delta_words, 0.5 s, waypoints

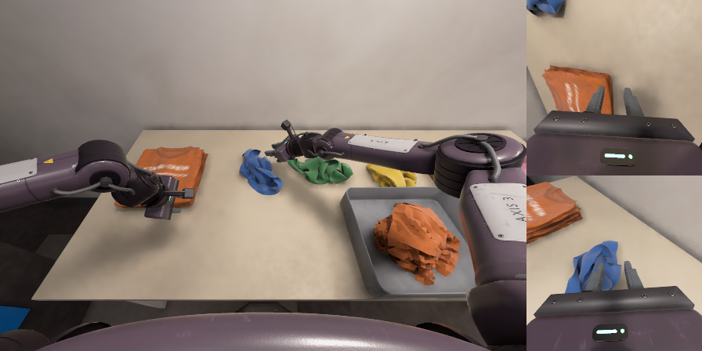R 33 529 575, -58 60 55, 62 -12 78, 36. L -267 511 311, 0 93 38, -9 38 -92, 35. Base. Head 0 50. Camera 650, 0 77 64, 100 0 0

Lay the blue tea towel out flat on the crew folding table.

R left 43 down 36 away 30 tipaway 3 ccw 8 tipleft 11 close 10 L down 1 tipaway 0 B500500500
